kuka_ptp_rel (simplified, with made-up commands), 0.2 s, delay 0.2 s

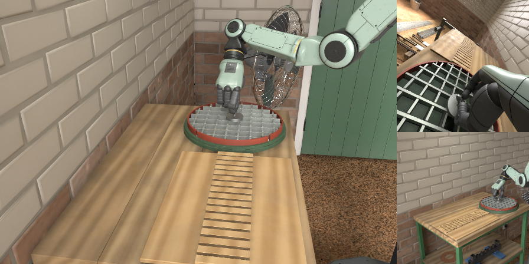R joints 49 29 68 36 -109 -105, 489 -314 53, 0 0 -100, 44 90 0, 1, tips 23 42 129, 24 70 130, 8 54 76, -13 52 68. Torso joints 763. Base. Camera 776 733 514, -14 -88 -44, -99 16 -1

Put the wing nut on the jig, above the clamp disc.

PTP_REL {A1 0.00, A2 0.01, A3 -0.39, A4 -0.08, A5 0.31, A6 -0.23}
GRIP(0.0)
